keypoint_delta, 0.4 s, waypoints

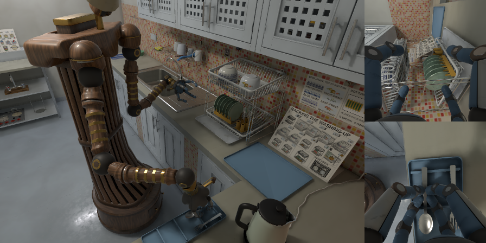R 94 952 687, 30 94 16, -26 25 -93, 11, tips 0 -15 177, 14 0 178, 1 16 178, -17 -1 178. L 62 770 1614, 68 10 -72, -56 70 -43, 129, tips 0 74 179, 74 0 179, 0 -75 179, -74 0 179. Base. Camera 980, 0 54 84, 100 0 0

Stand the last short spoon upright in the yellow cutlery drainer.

R500465500496502489502496510t500501499i497500499m498495497r506503497 L500500500497503498502497502t500500500i501500500m500500500r499500500 B500500500
